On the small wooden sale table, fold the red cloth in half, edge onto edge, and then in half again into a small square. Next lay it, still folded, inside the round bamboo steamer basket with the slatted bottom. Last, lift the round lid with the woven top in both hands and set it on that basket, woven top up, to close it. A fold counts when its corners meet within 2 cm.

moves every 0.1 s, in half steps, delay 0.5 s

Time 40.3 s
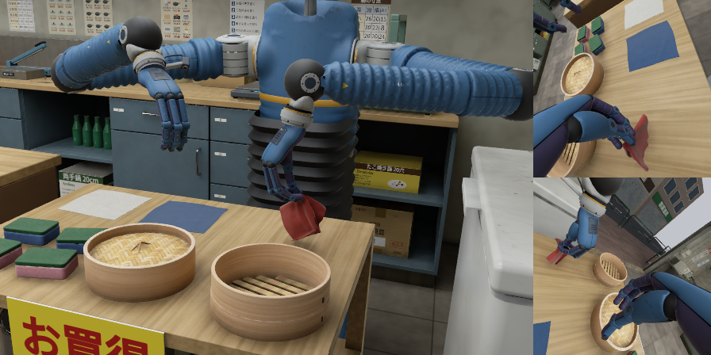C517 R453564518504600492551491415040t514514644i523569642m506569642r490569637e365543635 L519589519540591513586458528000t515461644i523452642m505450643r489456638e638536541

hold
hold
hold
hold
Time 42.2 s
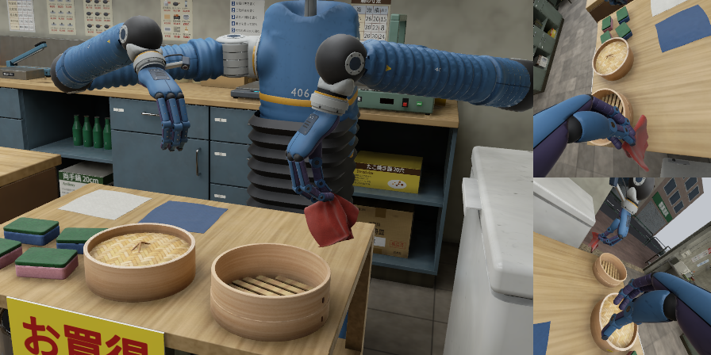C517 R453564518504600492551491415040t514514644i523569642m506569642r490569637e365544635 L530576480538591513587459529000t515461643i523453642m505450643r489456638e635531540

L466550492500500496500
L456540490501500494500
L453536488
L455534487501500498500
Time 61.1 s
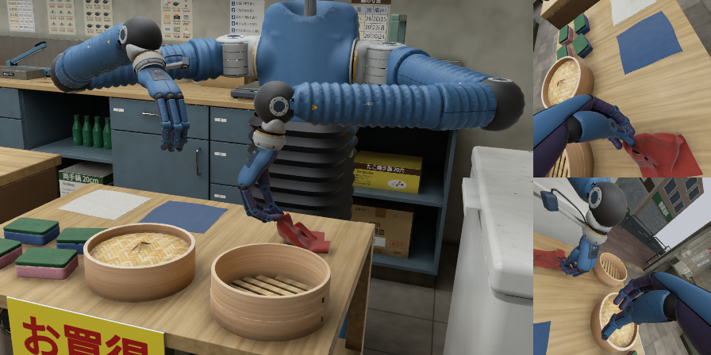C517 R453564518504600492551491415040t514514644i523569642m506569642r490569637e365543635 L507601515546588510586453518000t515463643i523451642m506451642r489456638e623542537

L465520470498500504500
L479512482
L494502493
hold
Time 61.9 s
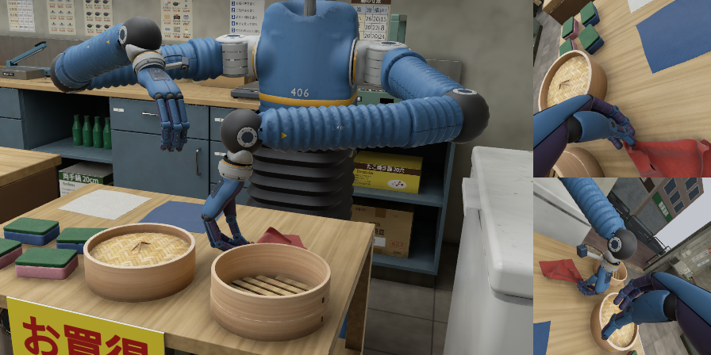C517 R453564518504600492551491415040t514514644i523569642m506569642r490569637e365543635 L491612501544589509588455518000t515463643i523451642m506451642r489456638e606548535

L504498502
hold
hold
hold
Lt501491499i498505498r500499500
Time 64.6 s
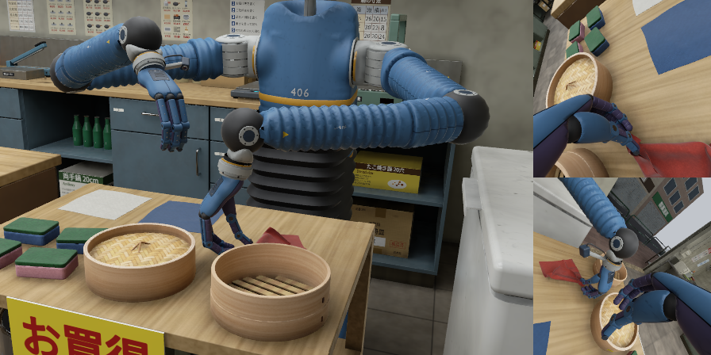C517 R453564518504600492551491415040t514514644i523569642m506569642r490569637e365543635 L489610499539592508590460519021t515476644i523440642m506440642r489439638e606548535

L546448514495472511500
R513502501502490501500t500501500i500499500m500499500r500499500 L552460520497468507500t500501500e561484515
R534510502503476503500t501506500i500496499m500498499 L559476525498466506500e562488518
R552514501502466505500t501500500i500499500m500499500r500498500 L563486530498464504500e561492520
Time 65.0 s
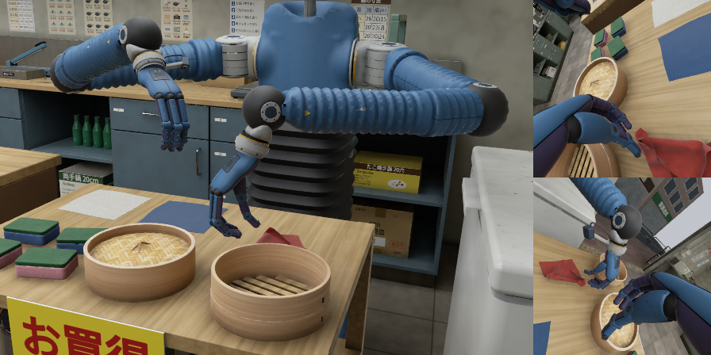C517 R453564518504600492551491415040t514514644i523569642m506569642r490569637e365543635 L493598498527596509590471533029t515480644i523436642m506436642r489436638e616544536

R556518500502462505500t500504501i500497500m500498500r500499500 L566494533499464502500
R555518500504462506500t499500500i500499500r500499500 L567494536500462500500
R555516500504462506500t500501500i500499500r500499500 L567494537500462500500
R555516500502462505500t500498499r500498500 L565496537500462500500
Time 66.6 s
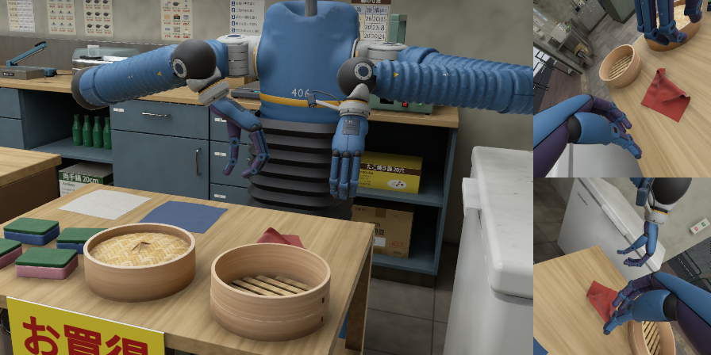C517 R489578518494600499599506486028t515521645i523563642m506564642r490563637e388550608 L544587523503598518517482597032t515482644i523436642m506435642r489434638e668537556

R546558498498464510500t500504500i500498500m500499500e556516465
R546558498496462509500t499500500i500499500m500499500r500499500e558514466 L497496501
R546558500496462509500t500502500e560516467
R537544501497472507500t500498500m500498500
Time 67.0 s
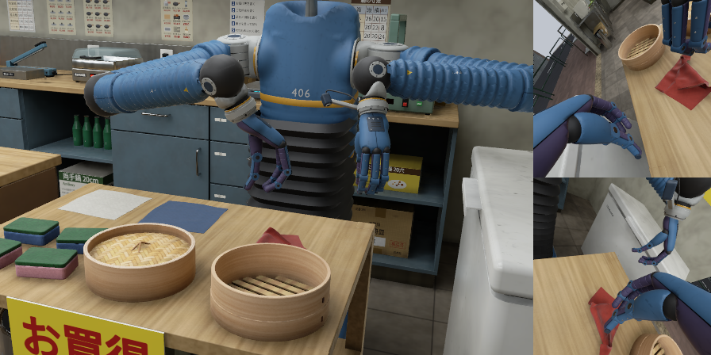C517 R499586517489599498598512514023t515523644i523561642m506562642r490562637e399552600 L555587529498599517494483598032t515482644i523436642m506435642r489434638e677537564

R519520502498486504500i500499500
hold
hold
R497496503
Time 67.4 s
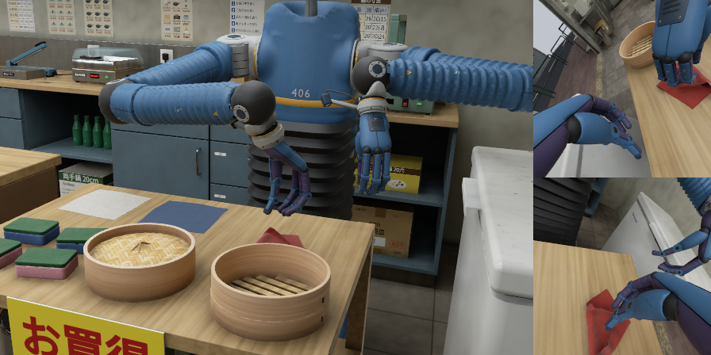C517 R509599516484598492590518540020t515525644i523559642m506560642r490560637e410556593 L555587529499599517493483598032t515482644i523436642m506435642r489434638e677537563

hold
hold
hold
R499496502 L497496503
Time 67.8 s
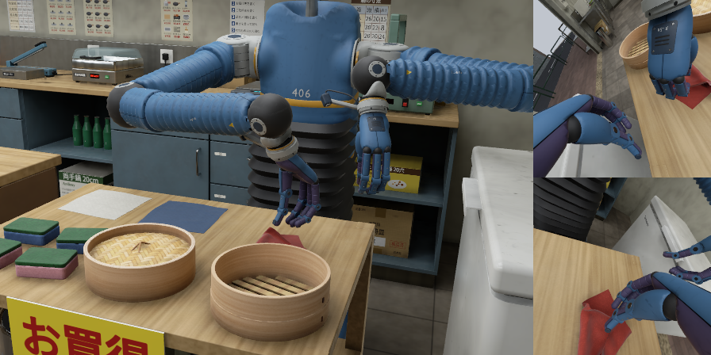C517 R513603516482598490585521548020t515524644i523559642m506559642r490560637e416557590 L555587529499599517494483598032t515482644i523436642m506435642r489434638e677537563

hold
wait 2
R501516503506488492500
R501534503509478484500
R499540502508482486500
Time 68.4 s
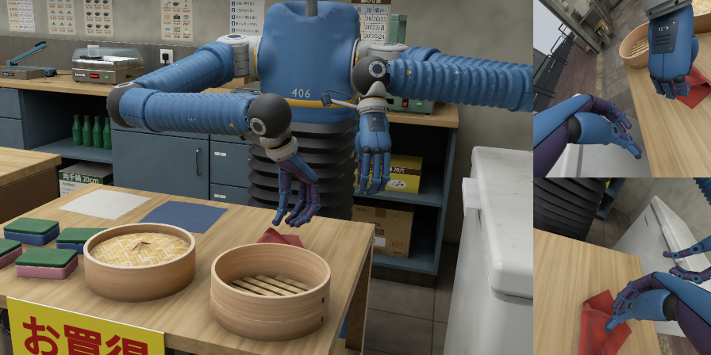C517 R513603516482598490585521548020t515524644i523558642m506559642r490560637e415557590 L555587529499599517494483598032t515482644i523436642m506435642r489434638e677537563

R499528502506490492500
R500522504 L498496504
R500520504501498498500t500502500i500499500m500499500r500499500
R497510501t500503500m500499500r500498500
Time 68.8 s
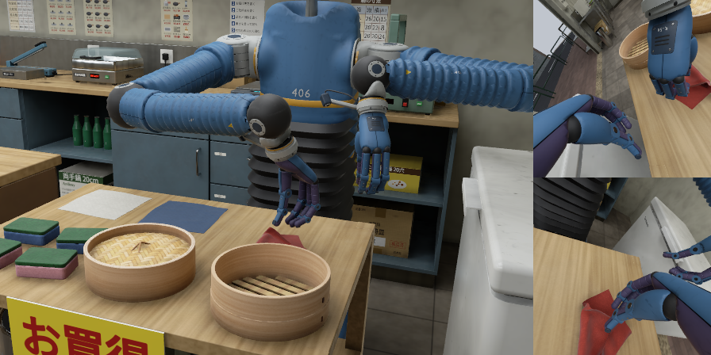C517 R513604516484598490584518551020t515524644i523558642m506558642r490560637e416559590 L555586529499599517494483598032t515482644i523436642m506435642r489434638e676537563

R496502498t500507500i500497499r500494500
R496496498499500502500t500502500i500498500m500498500r500498500
R496496500498500504500t500501500i500499500m500499500r500496500
R496496500497500503500t500505500i500498500m500498500r500496500
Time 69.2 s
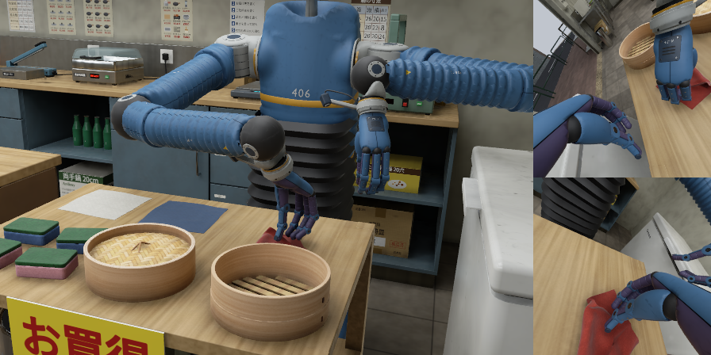C517 R513612516492600494580509559020t515524644i523558642m506559642r490560637e418565591 L555587529499599517494483598032t515482644i523436642m506435642r489434638e676537563

R496496500497500503500t500502499i500499500m500498500r500497500
R496496500t500503499i500496500m500496500r500497500
R496496500499500502500t500503499m500496500r500497500
R496496500499500502500t500505499i500496500m500496500r500495500
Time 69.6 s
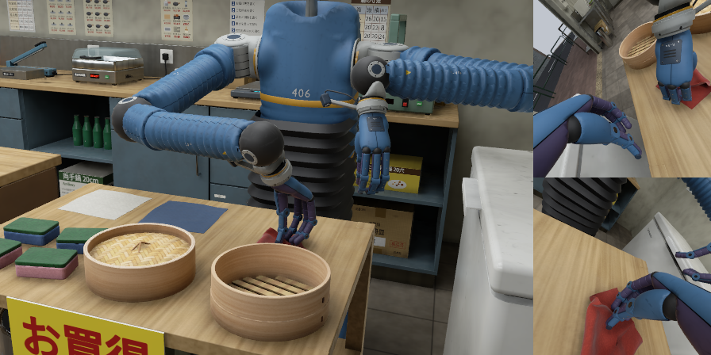C517 R513614516492600494580510559013t515529644i523556641m506557642r490556637e418566591 L555587529499599517494483598032t515482644i523436642m506435642r489434638e676537563

R497496501497500501500t500505499i500496500m500496500r500495500
Rt500505499i500496500m500496500r500495500e504494495
R497494501499504502500t500505499i500495500m500495500r500495500
R494484504500514500500t500501500i500494500m500495500r500496500
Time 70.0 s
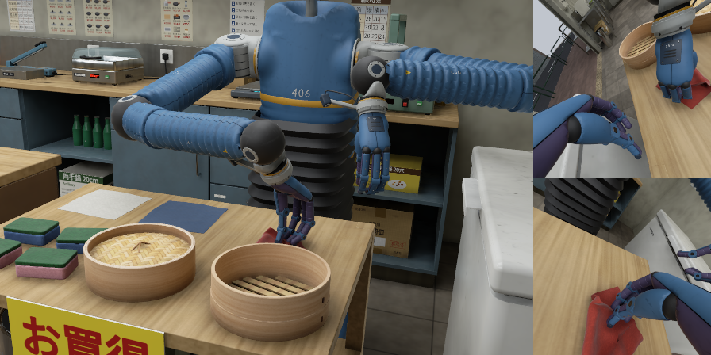C517 R512614515490599493580512559008t515532644i523554642m506554642r490552637e418565591 L555587529499599517494483598032t515482644i523436642m506435642r489434638e676537563

R491474507500526500500i499493499m500494499r500497500
R486466507500534500500i499492499m500494499
R486462507500538500500i499496498m500499499
R487460510500538500500t500508499i498495497m500498498
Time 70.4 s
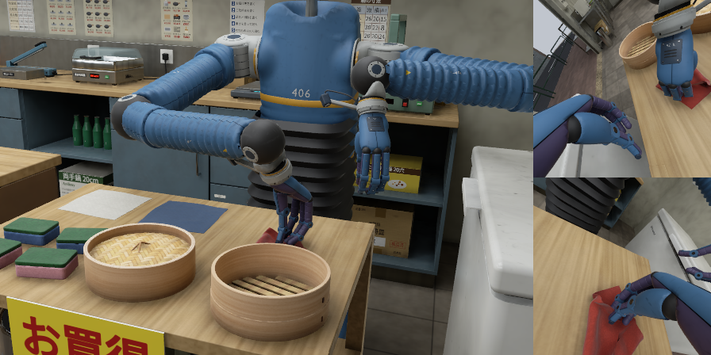C517 R512614515489599492579514559000t515538643i523551642m506550642r490546637e417565591 L555587529499599517494483598032t515482644i523436642m506435642r489434638e676537563

R486462507498536499500t501513499i497494496m500497498
R491476505499522497500t501513499i497492497m500496498
Re497494501
R499496502i498491496
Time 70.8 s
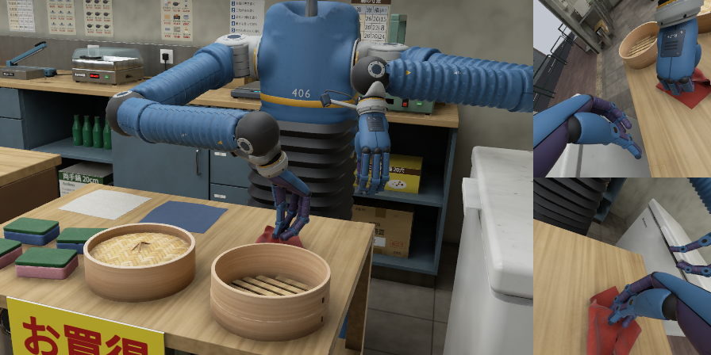C517 R510609516487599494590514542000t515535644i524546644m506545643r490542637e412562593 L555587529499599517494483598032t515482644i523436642m506435642r489434638e676537563

hold
hold
hold
hold
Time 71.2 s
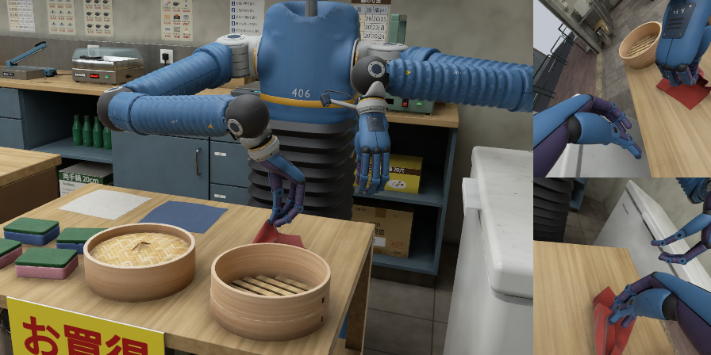C517 R508603517487599496596514523000t515536643i523548643m506547643r490542637e407561596 L555587530499599517494483598032t515482644i523436642m506435642r489434638e677537563

hold
R494494504500516500500
R487492505500530500500
R482490507499536497500
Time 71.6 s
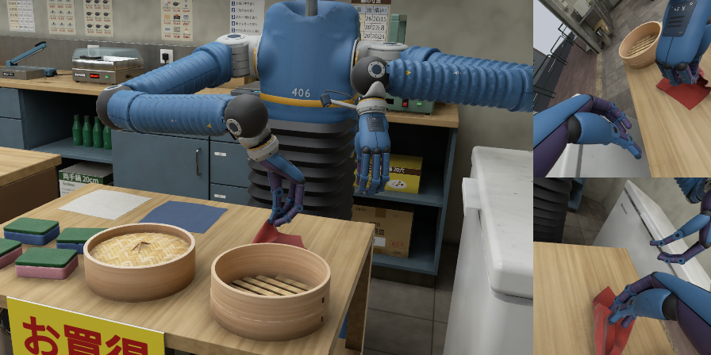C517 R508603517487599497596513523000t515536644i524547643m506546643r490542637e407560596 L555587529499599517494483598032t515482644i523436642m506435642r489434638e676537563

R482490507499536497500
R483492508499536497500
R483492508499536497500
R483492508499536497500
R482490505499536497500e475492518
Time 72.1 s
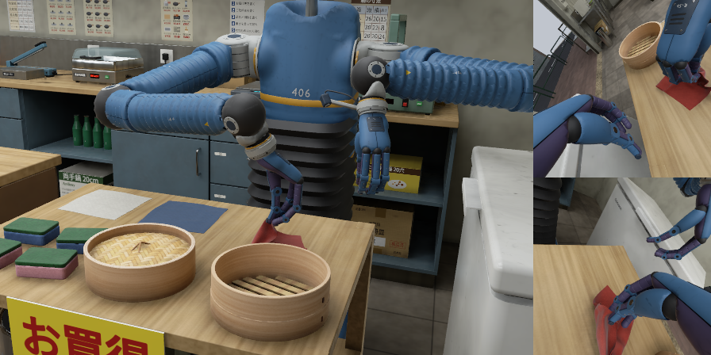C517 R506603517487599498598514513000t515536644i524547643m506546643r490542637e405560597 L555587529499599517494483598032t515482644i523436642m506435642r489434638e676537563

R482492505502536496500
R482494507502536496500
R482500507500536496500
R482500507501536494500
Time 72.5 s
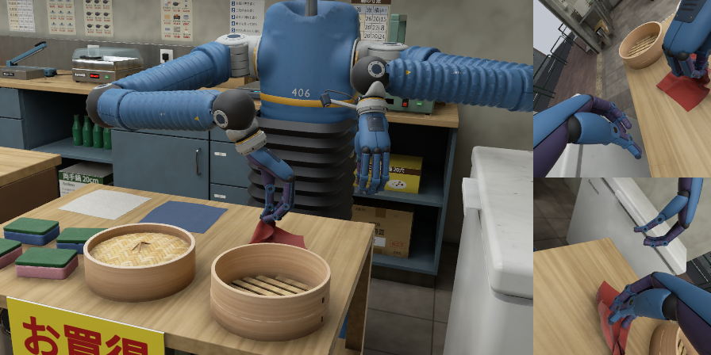C517 R503602519488599501598512487000t515536644i524547643m506546643r490542637e398560602 L555587529499599517494483598032t515482644i523436642m506435642r489434638e677537563

R481502505501536492500
R482502505501536492500
R481506505501536492500
R480506507501534492500e482508521
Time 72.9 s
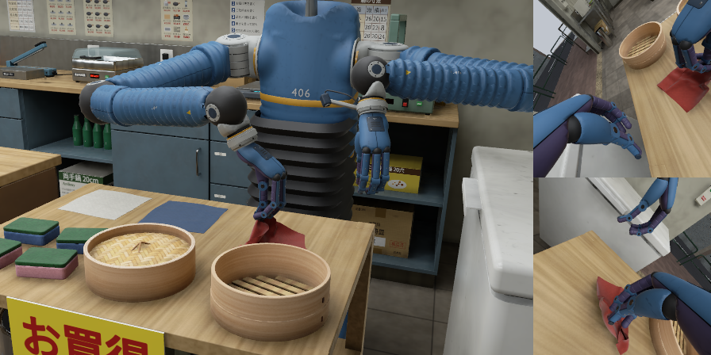C517 R500601519491599505592510461000t515536644i524547643m506546643r490542637e393559606 L555587529499599517494483598032t515482644i523436642m506435642r489434638e677537563

R480506507502534490500e482508521
R480506507502536490500 L495498502499500502500
R481508505502536490500 L475508498498500506500
R479506504503534493500 L451518492494500508500i500499500e469510476
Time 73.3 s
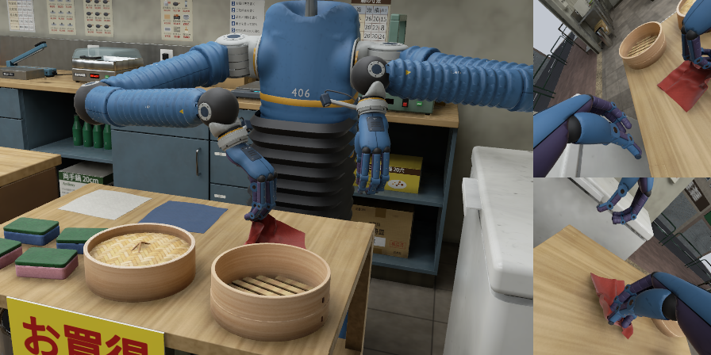C517 R496602520498600507578506438000t515536644i524547643m506546643r490542637e388560611 L555587529499599517494483598032t515482644i523436642m506435642r489434638e677537563

R480508507503534493500 L437526490492498509500i500500501
R480508507502536490500 L435526489491498511500
R480506507502536490500 L437528490493498512500
R483504508501532492500 L439526491493498512500i500501500r500501500
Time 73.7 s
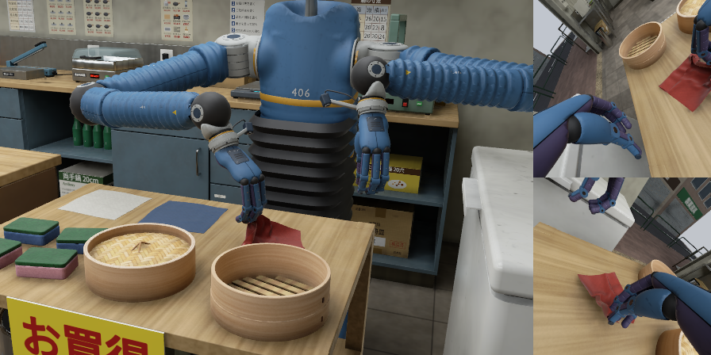C517 R493604521506599509560503420000t515536644i524547643m506546643r490542637e383562616 L555587529499599517494483598032t515482644i523436642m506435642r489434638e677537563

R489502504500520496500 L439526491493498512500t500499500m500501500
L438526493491500511500e458522475
Re502496496 L439526491491498511500
R498498504500500500500 L440524492493498512500
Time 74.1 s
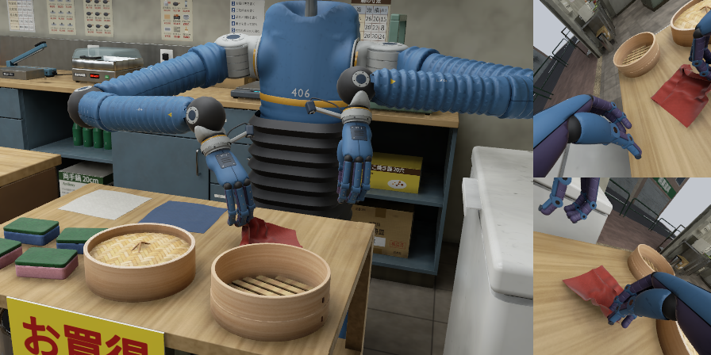C517 R489606522515599508538502407000t515536644i524547643m506546643r490542637e380565621 L543592527492599512494487599032t515482644i523435643m506435642r489434638e669540558

R498496504 L462516497
L487504499497500503500
hold
hold
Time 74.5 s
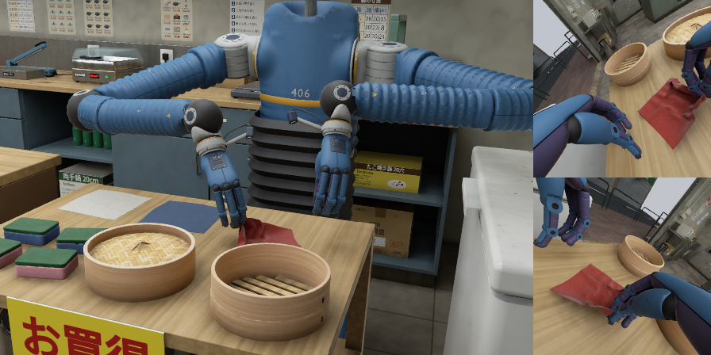C517 R487607522520598506523501403000t515536644i524547643m506546643r490542637e378568624 L530599524484598507494492599030t515481644i523436643m506436642r489435638e661545553

hold
hold
hold
L498496504
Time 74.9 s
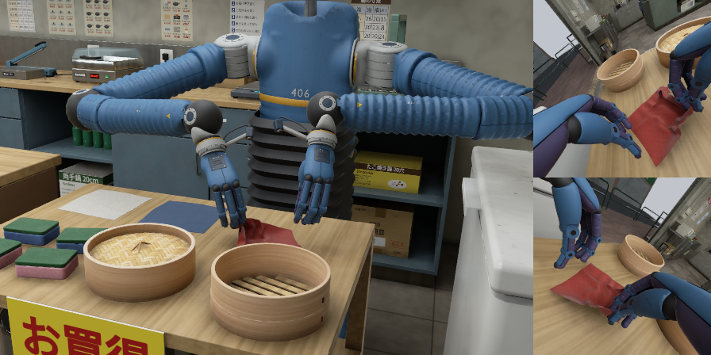C517 R487607522520598506523501403000t515536644i524547643m506546643r490542637e378567624 L521603522479598504493495600030t515481644i523436643m506436642r489435638e655549550

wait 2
R497496501501494494500 L487514510498498499500
R497498501501488487500 L477532518496498500500
R495498502500484485500 L473540523494498499500
R497498501499486487500 L479534519494498499500
R497496501499490491500 L488528512494498498500
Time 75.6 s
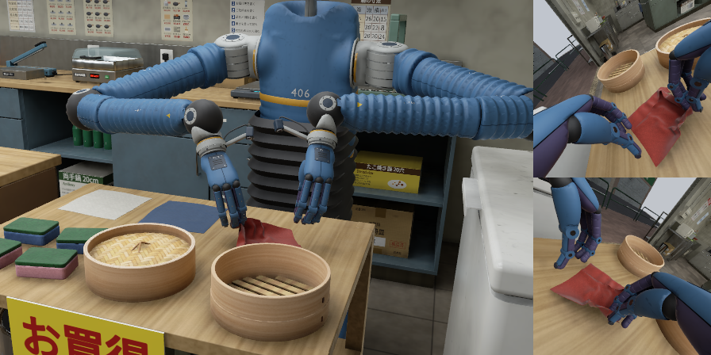C517 R487607522520598506523501403000t515536644i524547643m506546643r490542637e378567624 L521602522478598503493495600030t515481644i523436643m506436642r489435638e655549550

L498524506e488510497
L499518502497500501500
L499514502497500501500
hold
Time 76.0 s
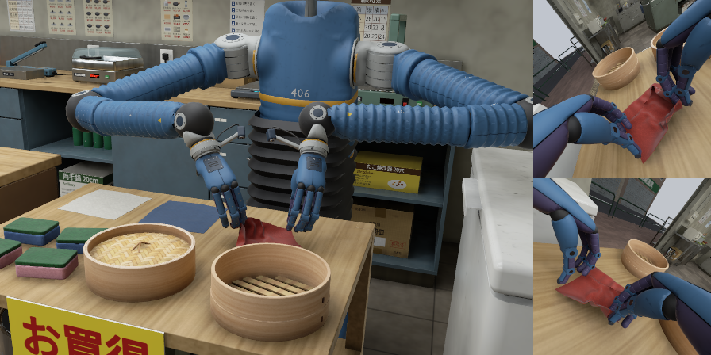C517 R487607522527596508532499405000t515536644i524547643m506546643r490542637e377569626 L517609525479598500492498600030t515481644i523436643m506436642r489435638e651553548

Lt500498500i500503500m500501500r500502500
L501504498503500499500i500502499m501500500r500504500
L502504496504500500500t500494501i500504499m500501500r500506500
L502504494504500502500t500489500i499505498m500502499
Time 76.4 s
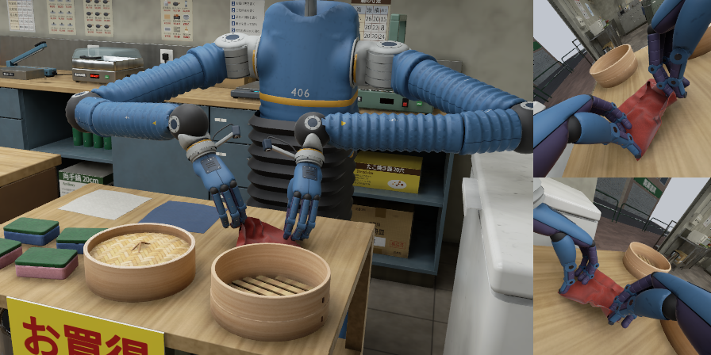C517 R487607522529595509535498406000t515536644i524547643m506546643r490542637e377569627 L516615526479598498492501600030t515481644i523436643m506436642r489435638e649555548

L502504494504500502500t500487501m500502500
L502504494504500500500t500489500i500504499m500502500r500502500
L502502494506500501500t500491500i500503500m500503500r500502500
L501504494506500501500i500503500r500502500
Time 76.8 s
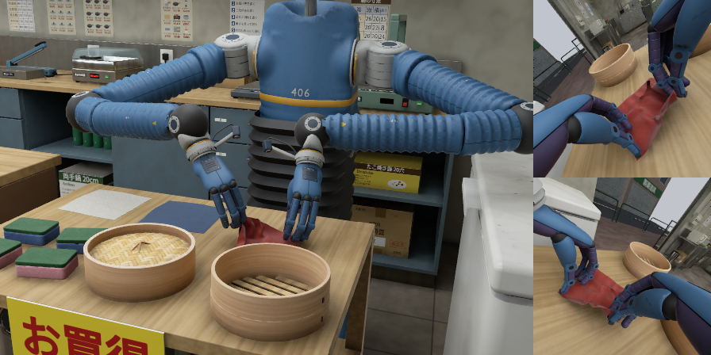C517 R487607522530595509535499406000t515536644i524547643m506546643r490542637e377570627 L516615526479598499492499600028t515481644i523439642m506437641r489439638e649556548

L502504494506500501500t499493500i500504500m500503500r500503500
L502502494506500501500t499493500m500503501r500503500
L502502494506500502500i500503500
L502502496506500502500t500493499i500503499m500502500r500502500
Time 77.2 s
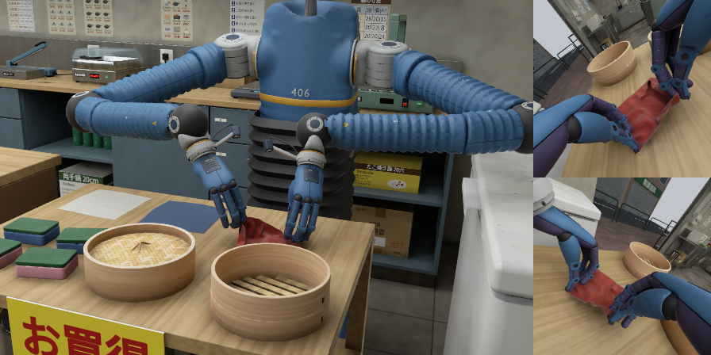C517 R487607522530595509535499406000t515536644i524547643m506546643r490542637e377570627 L516615525478598502492496600015t516472645i522444640m506440641r489443637e650556548

L503504497t500494499m500502500r500503500
L503504499504500500500t500494499i500503499m500502500
L503502499t500494499i499504500m500502501r500503501
Lt500493499m500502501
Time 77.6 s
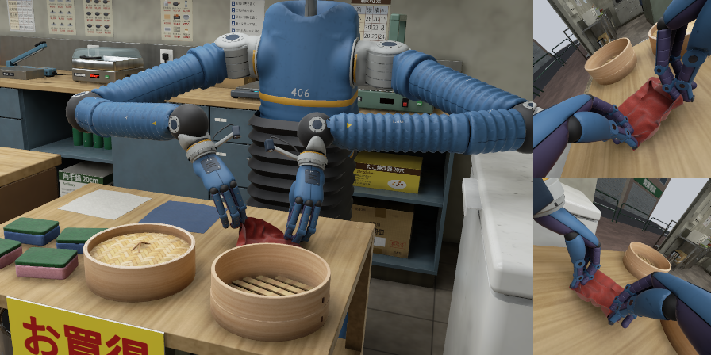C517 R487607522530595509535499406000t515536644i524547643m506546643r490542637e377570627 L517615523477597507492491599005t515467645i522448641m506445641r490447637e651555549

Li499505499r500502501
Lt500492499m500502500r500502500
Li500506498m500502500r500502500
Lt500491499
